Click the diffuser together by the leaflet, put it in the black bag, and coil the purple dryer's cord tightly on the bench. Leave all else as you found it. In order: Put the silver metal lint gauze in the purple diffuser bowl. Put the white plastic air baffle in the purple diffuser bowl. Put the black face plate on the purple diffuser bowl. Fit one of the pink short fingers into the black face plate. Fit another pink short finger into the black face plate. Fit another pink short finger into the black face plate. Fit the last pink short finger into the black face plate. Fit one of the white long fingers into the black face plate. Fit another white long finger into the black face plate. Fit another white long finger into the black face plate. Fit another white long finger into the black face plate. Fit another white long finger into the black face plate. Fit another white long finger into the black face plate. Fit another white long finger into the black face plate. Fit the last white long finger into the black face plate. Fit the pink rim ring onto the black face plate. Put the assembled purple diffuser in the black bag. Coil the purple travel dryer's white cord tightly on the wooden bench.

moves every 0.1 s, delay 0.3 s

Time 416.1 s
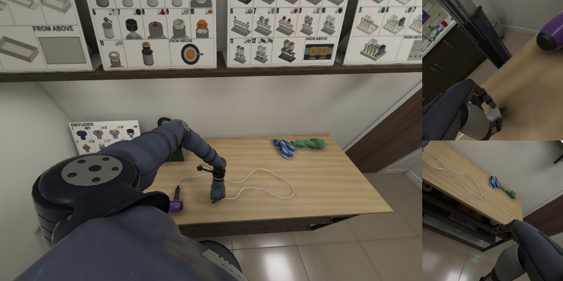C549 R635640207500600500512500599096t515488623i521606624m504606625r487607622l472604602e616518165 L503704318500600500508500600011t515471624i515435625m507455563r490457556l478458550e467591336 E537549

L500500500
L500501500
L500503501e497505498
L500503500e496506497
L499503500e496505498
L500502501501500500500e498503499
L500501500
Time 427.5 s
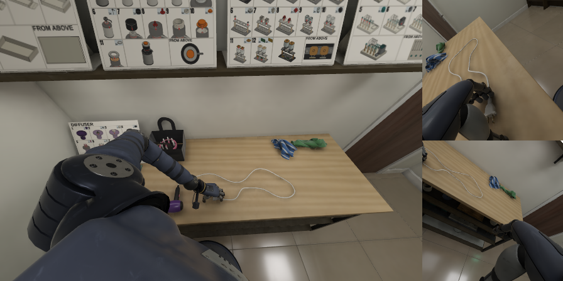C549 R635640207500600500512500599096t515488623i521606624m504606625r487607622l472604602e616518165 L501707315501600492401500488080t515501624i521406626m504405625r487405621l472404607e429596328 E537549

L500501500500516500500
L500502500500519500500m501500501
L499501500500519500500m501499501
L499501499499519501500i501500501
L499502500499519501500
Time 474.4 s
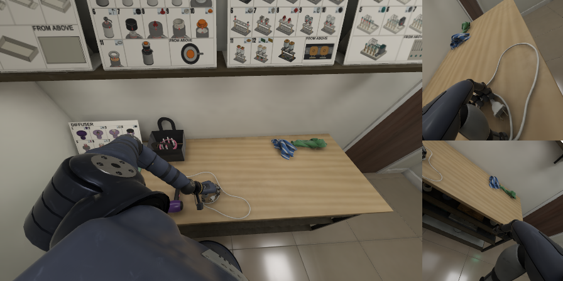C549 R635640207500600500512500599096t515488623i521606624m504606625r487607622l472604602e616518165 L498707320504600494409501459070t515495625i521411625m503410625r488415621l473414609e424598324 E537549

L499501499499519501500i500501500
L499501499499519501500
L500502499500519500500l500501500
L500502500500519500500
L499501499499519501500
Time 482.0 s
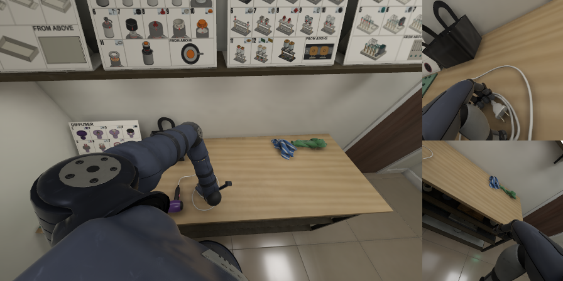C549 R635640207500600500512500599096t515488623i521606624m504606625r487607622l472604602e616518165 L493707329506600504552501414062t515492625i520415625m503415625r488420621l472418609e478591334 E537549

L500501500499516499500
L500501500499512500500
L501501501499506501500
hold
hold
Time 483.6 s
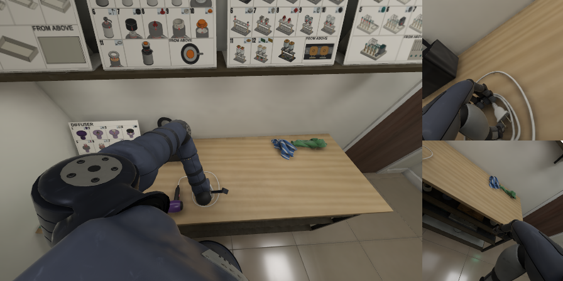C549 R635640207500600500512500599096t515488623i521606624m504606625r487607622l472604602e616518165 L493705329507600501515500401047t515481624i521421625m504418625r488421622l473419609e468590336 E537549

Ll499498500
hold
hold
L500497501
L500494501e494497503
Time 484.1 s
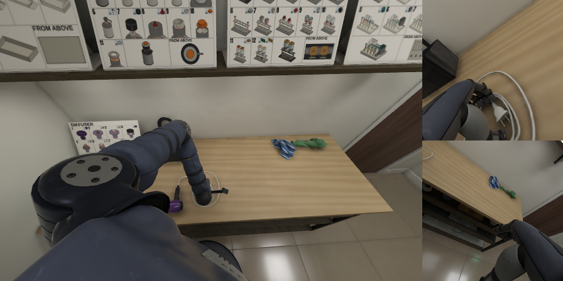C549 R635640207500600500512500599096t515488623i521606624m504606625r487607622l472604602e616518165 L493706329507600501515500401059t515490624i521416625m504416626r488416621l473414609e468591336 E537549

L499491500
L499490499
L500490500
L500491500
L500491500
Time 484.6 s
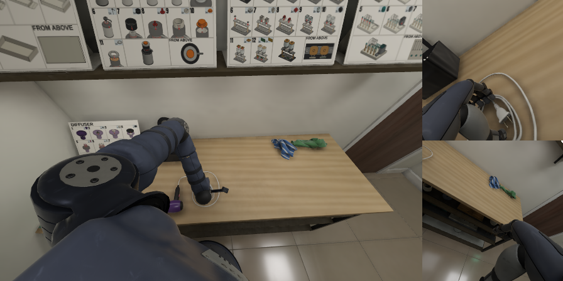C549 R635640207500600500512500599096t515488623i521606624m504606625r487607622l472604602e616518165 L493702329507600501515500401059t515490624i521416625m504416626r488416621l472414609e466589337 E537549

L500492500
hold
L500499500
hold
hold
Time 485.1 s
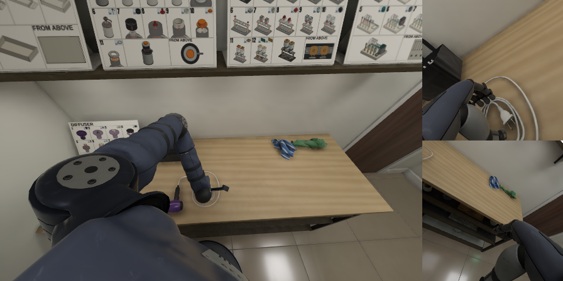C549 R635640207500600500512500599096t515488623i521606624m504606625r487607622l472604602e616518165 L493698329507600501515500401059t515490624i521416625m504416626r488416621l472414609e465586339 E537549

L500500500500495500500e491505498
L500500500500488500500e486509496
L499500500500481500500e492510496
L499500499500475500500
L500499499500469500500
L501499500500465500500
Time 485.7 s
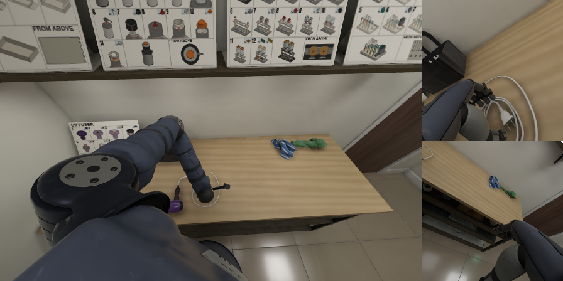C549 R635640207500600500512500599096t515488623i521606624m504606625r487607622l472604602e616518165 L493698329506600502527500404059t515490624i521416625m504416626r488416621l472414609e462588338 E537549

L501500500500464500500
L500499500500464500500
L500499500500464500500
L500499500500464500500
L500500500500464500500
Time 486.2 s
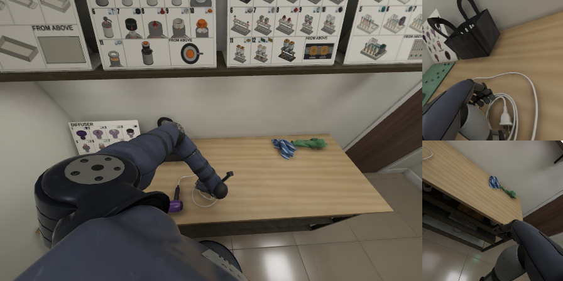C549 R635640207500600500512500599096t515488623i521606624m504606625r487607622l472604602e615518165 L493697329504600505578500438059t515490624i521416625m504416626r488416621l472414609e462593335 E537549

L500500500500464500500
L500499500500464500500
L500499501500464500500
L500500501499464500500
L500500501499464500500
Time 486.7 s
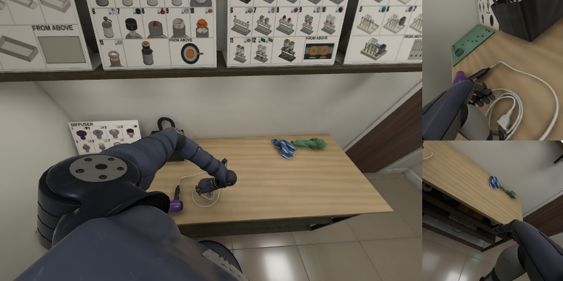C549 R635640207500600500512500599096t515488623i521606624m504606625r487607622l472604602e615518165 L493697329500600507600500502059t515490624i521416625m504416626r488416621l472414609e462597333 E537549

L500500501500464500500
L500499501500464500500
L499499500500464500500
L499499501500464499500
L500500500500464499500
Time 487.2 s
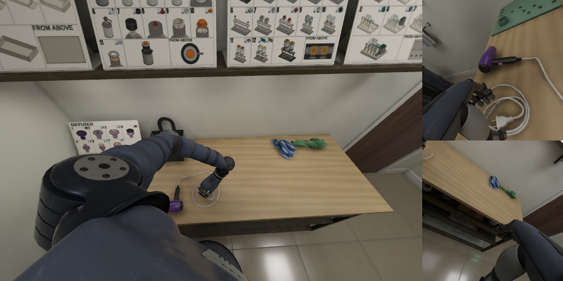C549 R635640207500600500512500599096t515488623i521606624m504606625r487607622l472604602e616518165 L493697329495600505576500565059t515490624i521416625m504416626r488416621l472414609e459600331 E537549

L499499501500465500500
L499499500500468500500
L500499501500472499500
L500500500500479499500
L500500500500485500500
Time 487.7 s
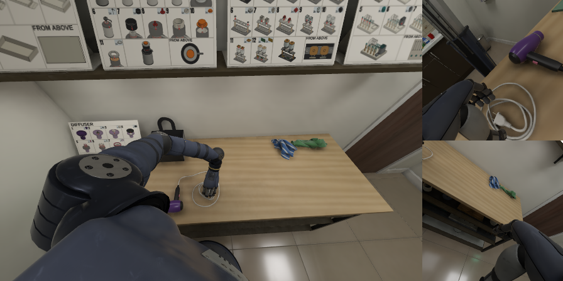C549 R635640207500600500512500599096t515488623i521606624m504606625r487607622l472604602e616518165 L493696330493600501518500598059t515490624i521416625m504416626r488416621l472414609e449601330 E537549

L500500500500492500500
hold
hold
Le502497502
Le504492506
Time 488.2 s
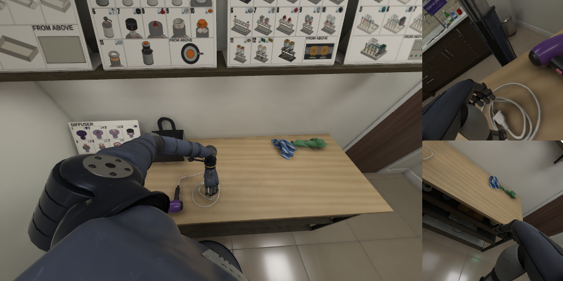C549 R635640207500600500512500599096t515488623i521606624m504606625r487607622l472604602e616518165 L493696330493600499488500599059t515490624i521416625m504416626r488416621l472414609e442600329 E537549

Le506488510
Le508487511
Le509486510
Le510487509
Le510487509
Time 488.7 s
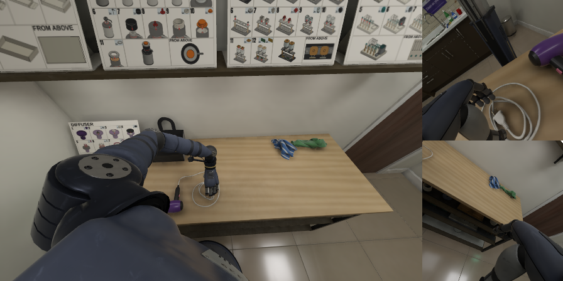C549 R635640207500600500512500599096t515488623i521606624m504606625r487607622l472604602e616518165 L493696329493600499488500599059t515490624i521416625m504416626r488416621l472414609e444597331 E537549

Le511487509
Le511488508
Lt500498500i500501500m500501499r500501500l500501500e512488507
L500500500500495500500t500497500r500504500l500504500
L500500500500487500500t500492500i500504500m500502499
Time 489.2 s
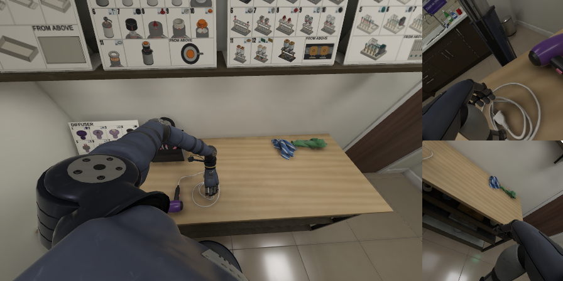C549 R635640207500600500512500599096t515488623i521606624m504606625r487607622l472604602e616518165 L493696330493600499488500599059t515490624i521416625m504416626r488416621l472414609e449590337 E537549

L499500499500482500500t500498500i500501500m500501500r500503500e487497500
L500500500500481500500t500494500i500504500m500502500
L500500500500481500500t500501500i500502500m500503500
L499500500500480500500t500496500i500503500m500501500
L500499500500480499500t500502500i500500501m500501500
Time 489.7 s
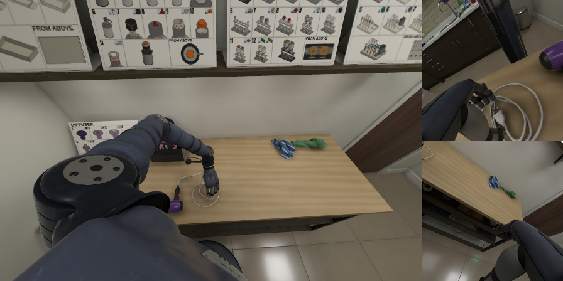C549 R635640207500600500512500599096t515488623i521606624m504606625r487607622l472604602e616518165 L493696329493600498469500595052t515485624i521419625m504418625r488420622l472418609e449587338 E537549

L499500500500481499500i500499500
L499500500500481500500i500499500
L500500500500481500500
L500500500500480500500
L500500499500480500500
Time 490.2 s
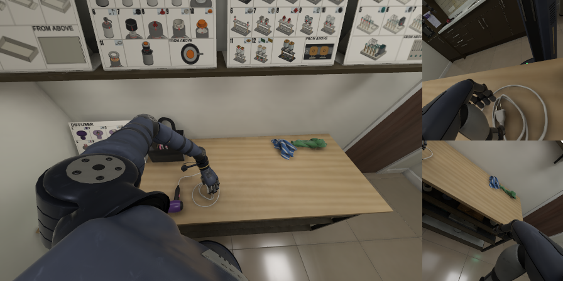C549 R635640207500600500512500599096t515488623i521606624m504606625r487607622l472604602e616518165 L493697329495600495436500577049t515484624i521421626m504420625r488420622l472418609e440586337 E537549

L499500499500481500500
L499500500500481499500
L500500500501481499500
L499500500501481500500
L500500500500480500500
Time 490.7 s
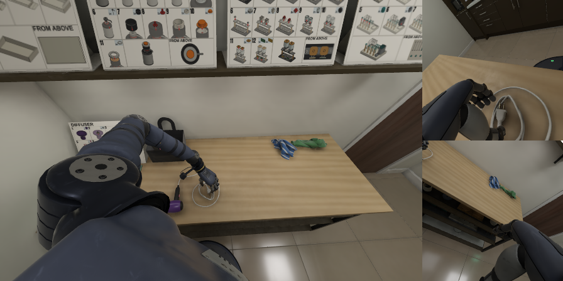C549 R635640207500600500512500599096t515488623i521606624m504606625r487607622l472604602e616518165 L493697329496600494414500552050t515485624i521420625m504420625r488420622l472418609e432585335 E537549

L500500499500480500500
L500500499500481500500
L500500500500481500500
L500500499500481500500
L500500499500481500500
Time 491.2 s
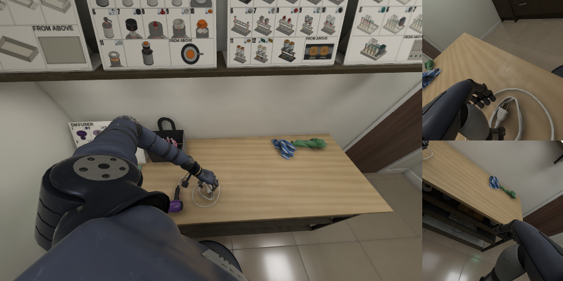C549 R635640207500600500512500599096t515488623i521606624m504606625r487607622l472604602e616518165 L493697329499600493401500513050t515485624i521420625m504420625r488420622l472418609e425584333 E537549

L499500499500481500500
L500500500500481499500
L500500500501480499500
L499500500501480500500
L499500499500481500500
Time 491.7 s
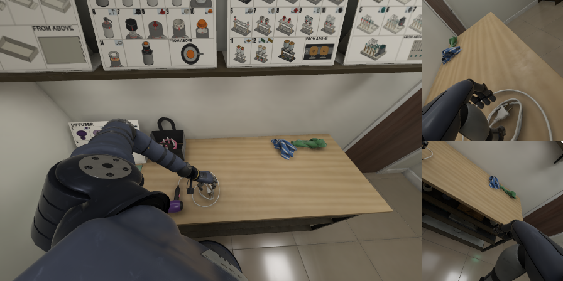C549 R635640207500600500512500599096t515488623i521606624m504606625r487607622l472604602e616518165 L493697329501600493402500480050t515485624i521420625m504420625r488420622l472418609e421585330 E537549

L500500499500481500500
L501500499500481500500
L501500499500481500500e502507497
L500500500500481500500
L500500500500481500500
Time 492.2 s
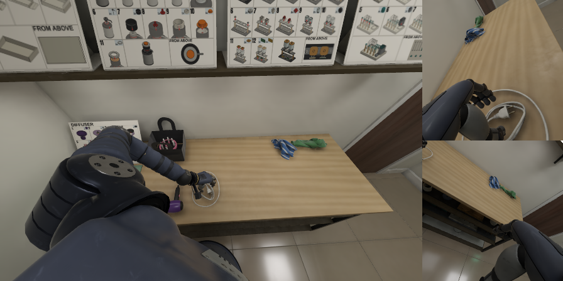C549 R635640207500600500512500599096t515488623i521606624m504606625r487607622l472604602e616518165 L493697329504600494416500446050t515485624i521420625m504420625r488420622l472418609e417589326 E537549

L500500499500480500500
L500500499500480500500
L500502499500481501500
L500505500501481501500
L500506500501481500500e510514496
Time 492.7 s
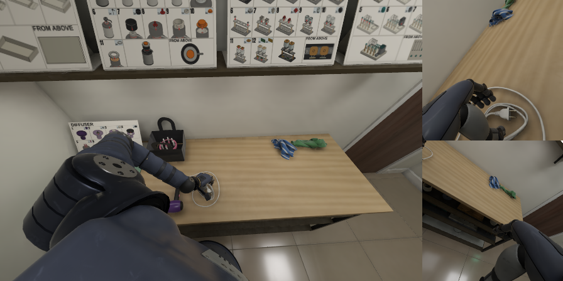C549 R635640207500600500512500599096t515488623i521606624m504606625r487607622l472604602e616518165 L493697329506600496441500419050t515485624i521420625m504420625r488420622l472418609e418594323 E537549

L500506499500481500500
L501506500500481500500
L500507500500481500500
L499507500500480500500
L500506500500480500500
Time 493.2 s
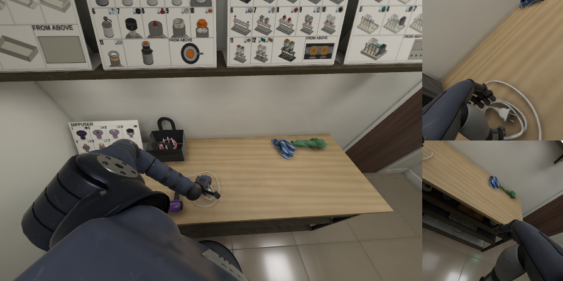C549 R635640207500600500512500599096t515488623i521606624m504606625r487607622l472604602e616518165 L493699328507600499478500403050t515485624i521420625m504420625r488420622l472418609e422600320 E537549

L500505500500486501500
hold
L500500500500499500500
hold
hold
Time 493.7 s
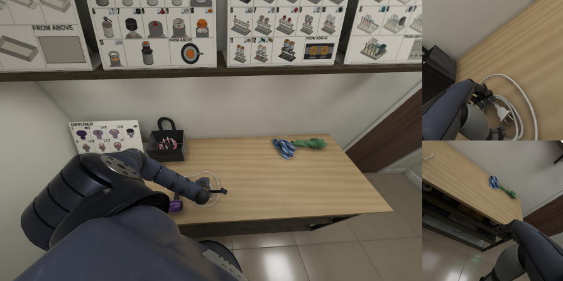C549 R635640207500600500512500599096t515488623i521606624m504606625r487607622l472604602e616518165 L493702329507600501508500400050t515485624i521420625m504420625r488420622l472418609e427608316 E537549

L499501500
L499503500
L499505500
L500505500
L501505500
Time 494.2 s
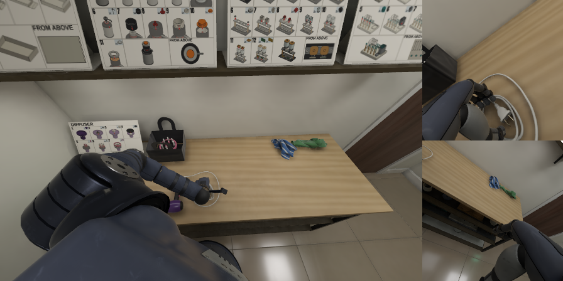C549 R635640207500600500512500599096t515488623i521606624m504606625r487607622l472604602e616518165 L493702329507600501509500400050t515485624i521420625m504420625r488420622l472418609e427608316 E537549

L501505500
L500504500
L500503500
L500503500
L500503500
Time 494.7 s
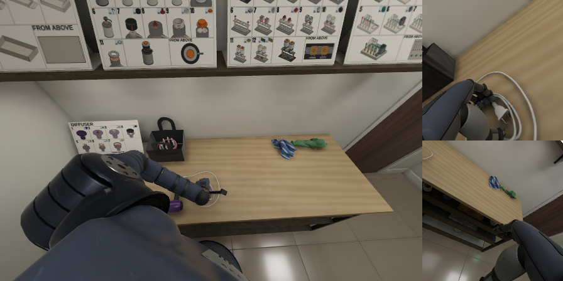C549 R635640207500600500512500599096t515488623i521606624m504606625r487607622l472604602e616518165 L493705329507600501509500400050t515485624i521420625m504420625r488420622l472418609e428609315 E537549

L500502500
L500502500i500501500
L499502500m500500501
L499503500m500500501
L500500500
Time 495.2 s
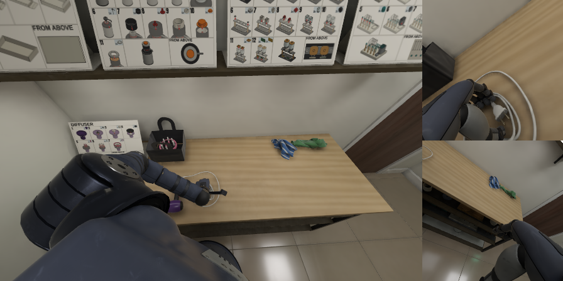C549 R635640207500600500512500599096t515488623i521606624m504606625r487607622l472604602e616518165 L493706329507600501509500400050t515485624i521420625m504420625r488420622l472418609e428610315 E537549

hold
hold
hold
hold
hold
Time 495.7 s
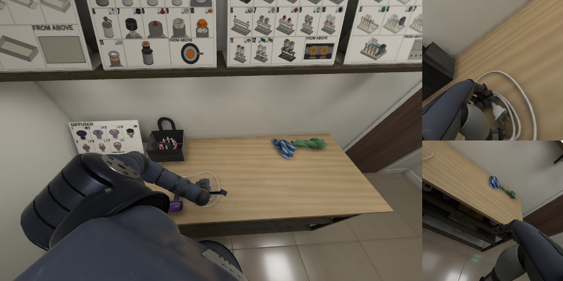C549 R635640207500600500512500599096t515488623i521606624m504606625r487607622l472604602e616518165 L493706329507600501509500400049t515485624i521421625m504421625r488420622l472418609e428610314 E537549

L499500500500502500500t500508500i500493500m499491500r500493500l501495501
L499501500500506500500i500492500m499490500
L499501501500511500500m499490500
L499501502500516500500m500493500l500498499
L499501503500518500500
L498501503500519500500l499497499
L497501503500519500500i500501500
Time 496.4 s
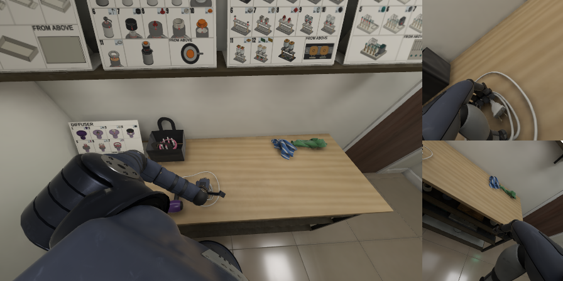C549 R635640207500600500512500599096t515488623i521606624m504606625r487607622l472604602e615518165 L493707329507600500497500400064t516492624i521413625m503413625r488413622l473413610e427609315 E537549

L498501503500519500500t498501501
L498501503500519500500m501498501
L497501503500519500500i500502500
L497501503500519500500i500501500m501498500r500503500l500501500
L497502504500520500500t498495500i500503500m500501500r500504500l500503500
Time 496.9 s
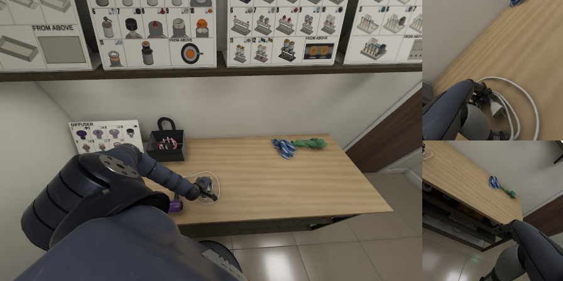C549 R635640207500600500512500599096t515488623i521606624m504606625r487607622l472604602e616518165 L492707330506600498466500406066t517493624i521412625m503412625r488413622l473412610e423604318 E537549

L498501504500520499500t499493499i500503500m500501500l500502499
L497501503500519499500
L498501503499519500500t500493499i499506500m500502500r500503500l499501498
L499501503499519500500t500494500i499507500m501504500r500505500l499503499
L499501503500519500500t500496500r500505500l500504500
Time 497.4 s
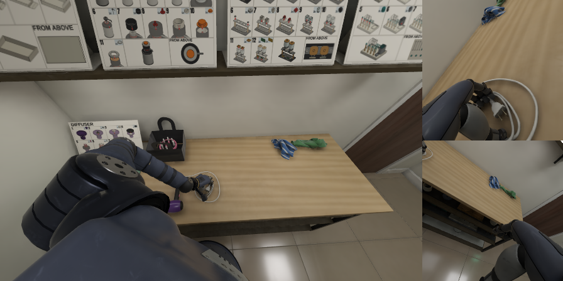C549 R635640207500600500512500599096t515488623i521606624m504606625r487607622l472604602e616518165 L491707332505600496432501427059t515488625i521414625m504414625r488417622l473416610e420598321 E537549

L498501503500519500500i500505500m501503500r500505500l500505500
L498501503499519500500m500503501r500505500l500505500
L498501503499519500500t499501500
L498501503500519500500i500503500r500503500l500502500
L497501503500519501500m501501500l500502500
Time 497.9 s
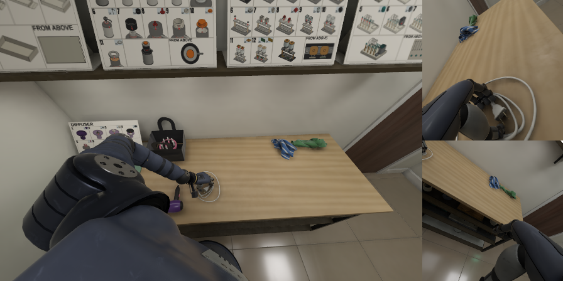C549 R635640207500600500512500599096t515488623i521606624m504606625r487607622l472604602e616518165 L490707333503600495410501456047t516482624i521420625m504420625r488423622l472421609e418595323 E537549

L497501503499519501500r500502500
L498502503499519500500
L498502503499519500500l500501500
L498501502500519500500
L498501503500520500500m500500501
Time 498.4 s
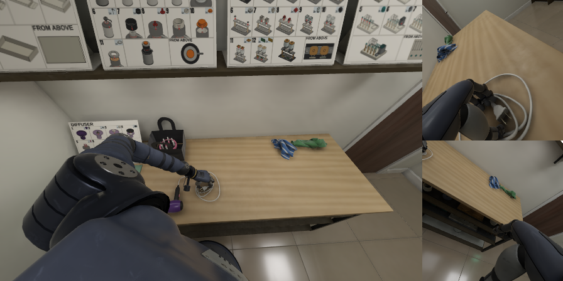C549 R635640207500600500512500599096t515488623i521606624m504606625r487607622l472604602e616518165 L488707335501600494401500490046t515483624i521422626m504422625r488427622l472425609e419595323 E537549

L498501503500519501500
L498501503500519501500
L498502503500519501500r500501500
L498502503500519500500i500502500
L498502502499519500500
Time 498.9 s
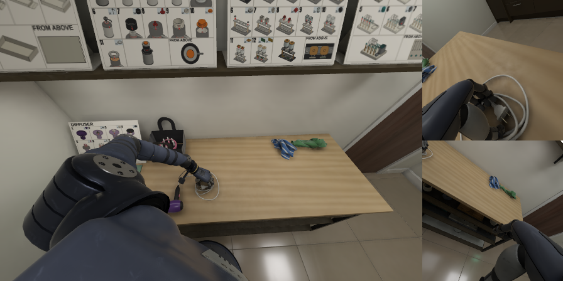C549 R635640207500600500512500599096t515488623i521606624m504606625r487607622l472604602e616518165 L487707337499600494403500526045t515483624i521422626m503423625r488428622l472426609e423597324 E537549

L498501502500520501500l500501500
L498501502500520501500m501500500
L499502503500519501500
L499502503500519501500t500499500
L498501502500519500500
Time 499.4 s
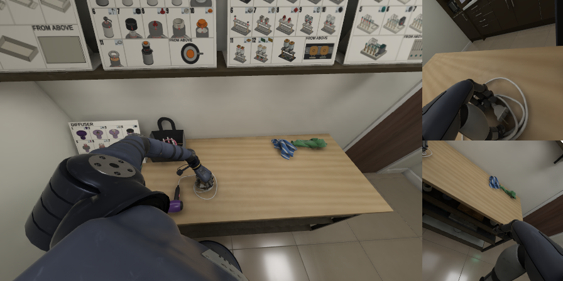C549 R635640207500600500512500599096t515488623i521606624m504606625r487607622l472604602e616518165 L486706339497600495419500559045t515483624i522423626m503423625r488429622l472426609e430599326 E537549

L498501502500519500500
L499502502500519501500
L500502502501519501500i499502500
L499501502501519500500
L499501501500520500500m500500501r500501500
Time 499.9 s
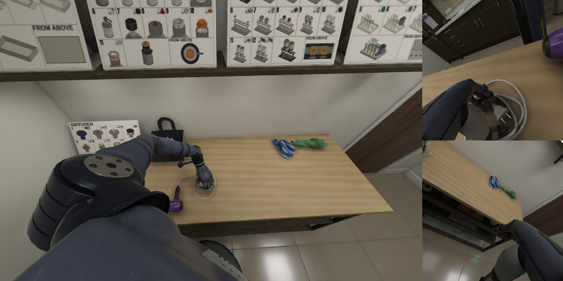C549 R635640207500600500512500599096t515488623i521606624m504606625r487607622l472604602e616518165 L485707340495600496445501583044t515482624i522423626m504424625r488429622l472427609e439600328 E537549

L500501501500515501500l500501500
L500501501500507501500
Lt500499500
L499502500
L499502500501500500500i500502500
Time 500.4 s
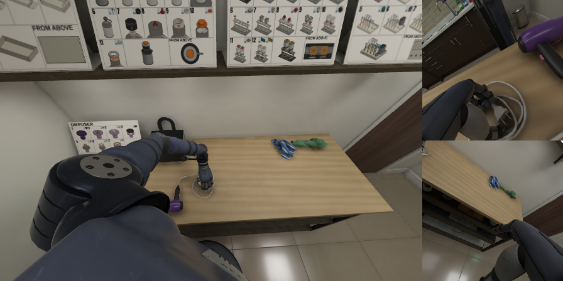C549 R635640207500600500512500599096t515488623i521606624m504606625r487607622l472604602e615518165 L485706340494600498473501596043t515482624i521424626m504425625r488429621l472427609e448601329 E537549

Lr500501500l501501500
Lm501500500
L499501500501502500500r499500500
L498502501501506500500t499501500i500500499m500499500r499496500l500497500
L498502501500510500500t499502500i500499500m500497501r500493500l500493500
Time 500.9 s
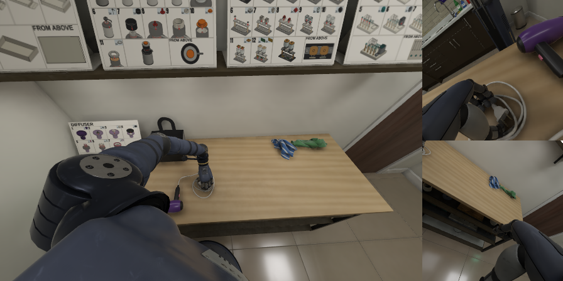C549 R635640207500600500512500599096t515488623i521606624m504606625r487607622l472604602e615518165 L485707341494600498474501597041t516481624i521424626m504425625r488430621l472428609e449601330 E537549

L497501501500515501500t500503500i500498500r500493500l500493500
L496501501500518501500l500495500
L497502502501519500500t500502500m500497501
L496502502501519500500
L495501502501519500500m501498501
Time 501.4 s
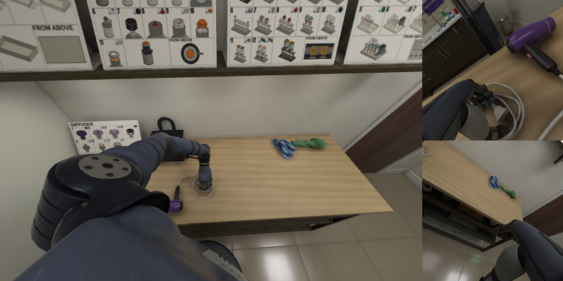C549 R635640207500600500512500599096t515488623i521606624m504606625r487607622l472604602e616518165 L484707341493600499492501600044t515483624i521423626m504424625r487423622l473422609e452601330 E537549

L495502502500518500500
L495502502500518500500
L495502502501519500500t499501500m501498500
L495501502501519500500i500501499
L495501503501519500500t499502500
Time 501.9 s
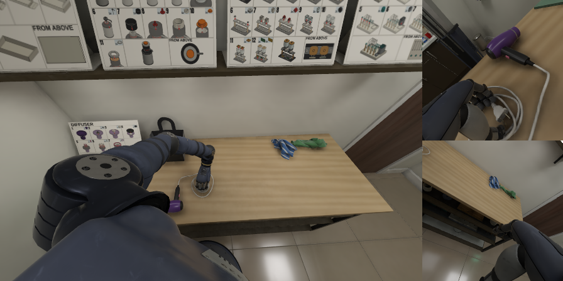C549 R635640207500600500512500599096t515488623i521606624m504606625r487607622l472604602e616518165 L482707342494600501526501596046t516483624i521422626m504423625r487422622l473420609e456601330 E537549

L496502503500519500500m500497501
L496501502500519500500i500501500
L495501501501519500500
L495502502501519500500
L496501503500518500500
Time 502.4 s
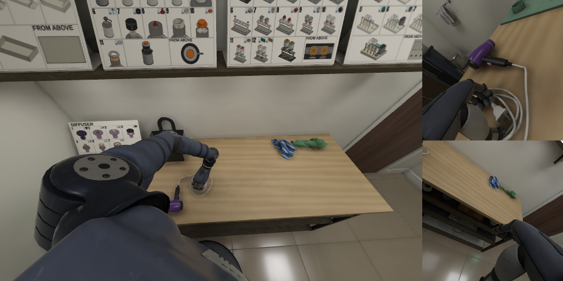C549 R635640207500600500512500599096t515488623i521606624m504606625r487607622l472604602e616518165 L479707343495600503558501581046t515484624i521422625m504423625r487422621l473420609e459600331 E537549

L496501502500518500500
L496502501500519500500t500500501
L497502502501519500500
L497501502501519500500i500501501
L498501501500515499500
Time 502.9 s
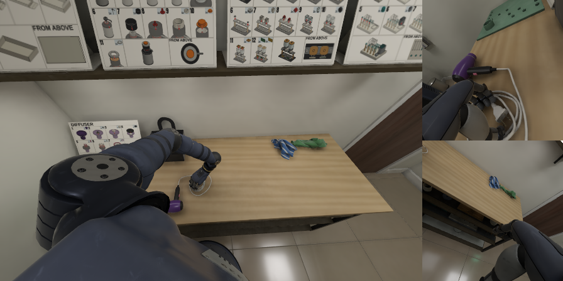C549 R635640207500600500512500599096t515488623i521606624m504606625r487607622l472604602e615518165 L477707344496600505583501556047t515485624i521422625m504423625r487422621l473420609e459598332 E537549

Lt500500499
Li500502500
hold
hold
Lm501497501
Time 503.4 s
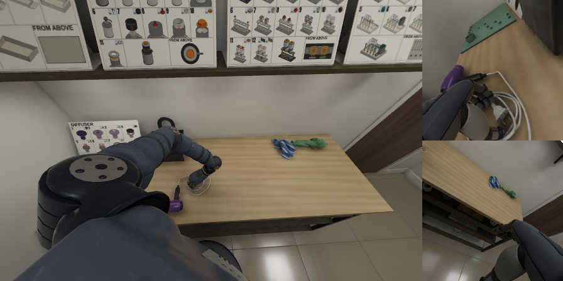C549 R635640207500600500512500599096t515488623i521606624m504606625r487607622l472604602e616518165 L476706344498600506594500535046t515484625i521422626m504423625r487422622l473420609e458596334 E537549

L500502500500502500500
L499501500500506500500i500502499
L499501501500511500500
L498502501500515499500m500497501
L499501501501518499500
